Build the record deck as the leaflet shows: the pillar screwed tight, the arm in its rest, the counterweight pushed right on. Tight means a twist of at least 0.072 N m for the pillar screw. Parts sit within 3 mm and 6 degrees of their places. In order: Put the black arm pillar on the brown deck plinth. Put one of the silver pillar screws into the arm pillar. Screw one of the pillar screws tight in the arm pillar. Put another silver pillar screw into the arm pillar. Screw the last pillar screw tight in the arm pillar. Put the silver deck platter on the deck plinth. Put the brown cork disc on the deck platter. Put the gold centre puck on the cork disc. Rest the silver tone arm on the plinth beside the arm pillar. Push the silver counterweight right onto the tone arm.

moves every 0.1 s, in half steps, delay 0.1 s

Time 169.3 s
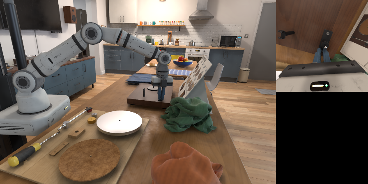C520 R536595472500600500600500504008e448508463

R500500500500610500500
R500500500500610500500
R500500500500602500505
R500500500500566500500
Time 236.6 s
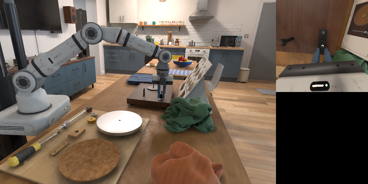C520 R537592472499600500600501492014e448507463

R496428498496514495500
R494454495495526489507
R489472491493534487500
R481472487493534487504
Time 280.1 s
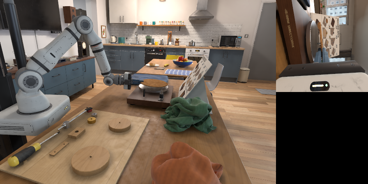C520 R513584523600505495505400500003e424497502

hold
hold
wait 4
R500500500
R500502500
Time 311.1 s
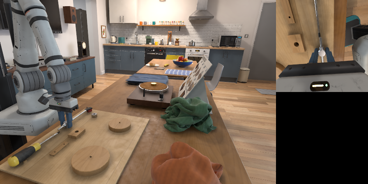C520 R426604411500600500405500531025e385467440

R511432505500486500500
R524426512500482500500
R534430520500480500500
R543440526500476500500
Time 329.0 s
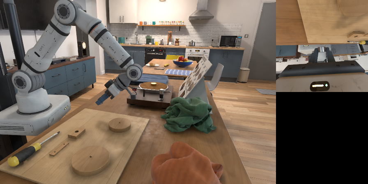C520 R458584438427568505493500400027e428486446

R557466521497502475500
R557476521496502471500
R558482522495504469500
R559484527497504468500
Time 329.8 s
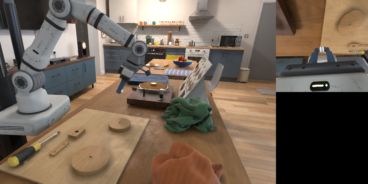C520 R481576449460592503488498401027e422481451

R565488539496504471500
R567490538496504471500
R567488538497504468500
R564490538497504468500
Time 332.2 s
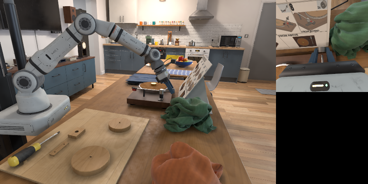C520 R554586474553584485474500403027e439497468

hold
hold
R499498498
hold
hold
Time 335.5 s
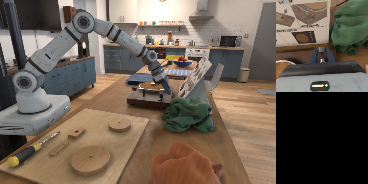C520 R550587475553584485474499403027e438496469

R492498503
R492498503
R492500503
R494500502
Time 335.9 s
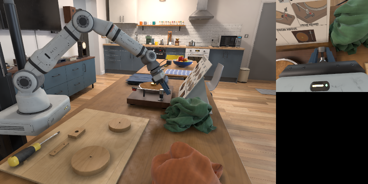C520 R549587476553584485474500403027e437495469

R494500502
R493498500
R491498501
R492500503
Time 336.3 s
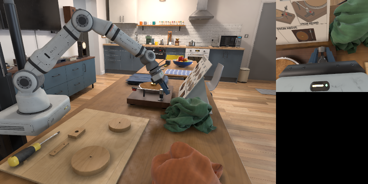C520 R547587476553584485474499403027e436494469

R492500503
R494498502
R493498500
hold
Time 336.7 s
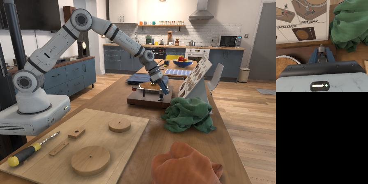C520 R546587477553584485474500403027e435493469

R496498501
R496498501
R494498502
hold
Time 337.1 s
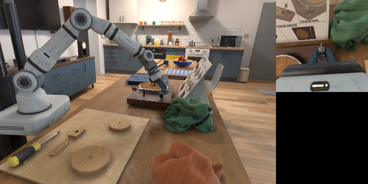C520 R545587477553584485474499403027e434492469

R494500502
R498498501
hold
hold
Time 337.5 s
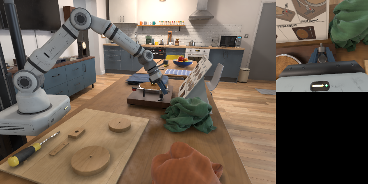C520 R545587477553583485474499403027e434492469

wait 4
R498500501
R497500500
R496500501
hold
R494500502
hold
R491498501
hold
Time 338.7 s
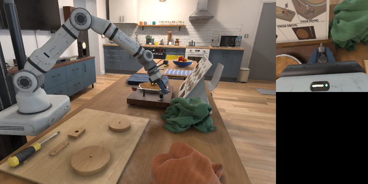C520 R545587477553583485474500403027e434492469

R490498503
hold
R497498500500500500500
hold
hold
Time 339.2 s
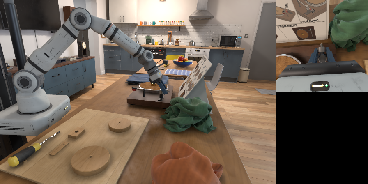C520 R545587477553583485474500403027e434492469

hold
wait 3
R498500501501500502500
hold
R500500500
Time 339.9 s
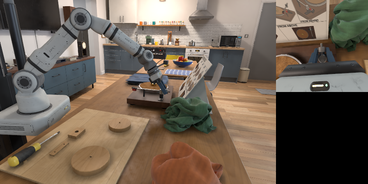C520 R545587477553584486474500403027e434492469

hold
R502498499
hold
hold
R502500499
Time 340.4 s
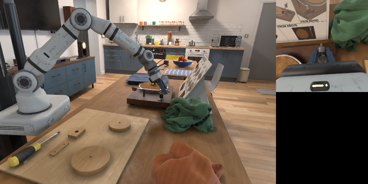C520 R545587477553584486474500403027e434492469

hold
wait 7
R498498501
R496498501
R494498502
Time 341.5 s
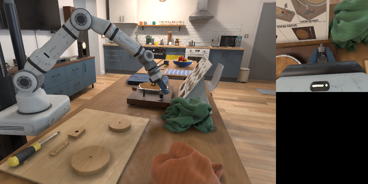C520 R545587477553584486474500403027e435493469

R494500502
hold
R494500502
R492500503
R490500503
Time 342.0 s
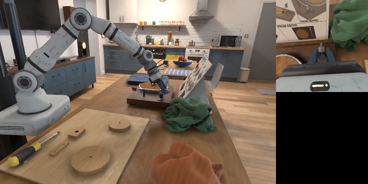C520 R545587477553584486474500403027e434492469

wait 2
R488500504
hold
R485500503
hold
R497498500500500500500
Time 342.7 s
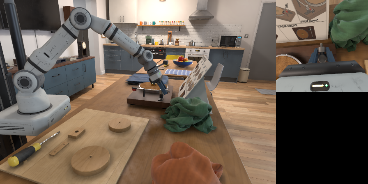C520 R545587477554583486474500403027e434492469

hold
hold
hold
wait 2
R496500501500500503523
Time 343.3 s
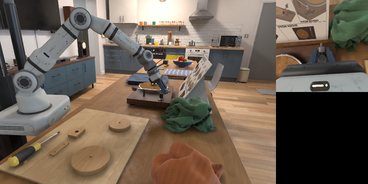C520 R545587477554583486474500403027e434492469

R496502501
hold
hold
hold
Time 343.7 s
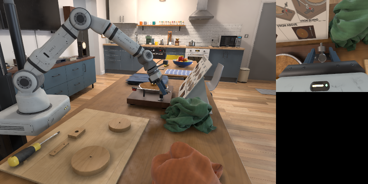C520 R544587477553584486474500403050e434492469

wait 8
R500488500
R498474501
R492458503
R484448504500500500510
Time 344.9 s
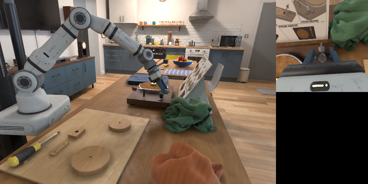C520 R544585477553584486474500403050e433491469

R476444508502500506500
R467446512504500512519
R461452514503500515500
R454454511503500515531
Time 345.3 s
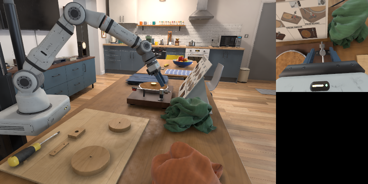C520 R540574478549586487474500403050e427486468

R450458506504500516500
R447462499506500518532
R447466489505500521500
R447470481504500519523
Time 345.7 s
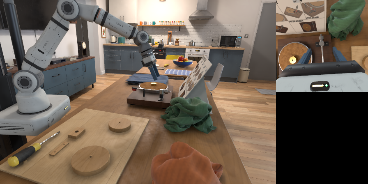C520 R530566480539591489474500403078e420481467

R447474474506500518500
R448476469504500516512
R455482468503500515500
R463488472502500513500
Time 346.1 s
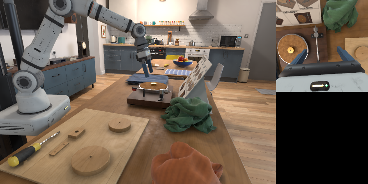C520 R518560475527596493475500403108e414477464

R473492480503500510500
R482494486
R491496491
hold
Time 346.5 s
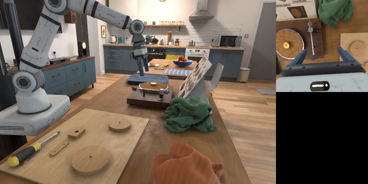C520 R513558470521598495475500403108e411475461

R500500500
hold
hold
hold
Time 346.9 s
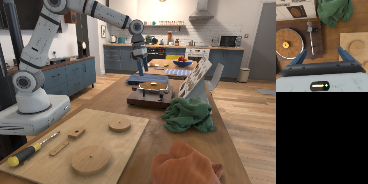C520 R512558470521598494475500403108e411475461

hold
hold
hold
hold
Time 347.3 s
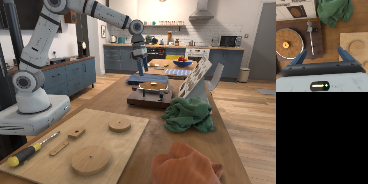C520 R512558470521598494475500403108e411475461

done
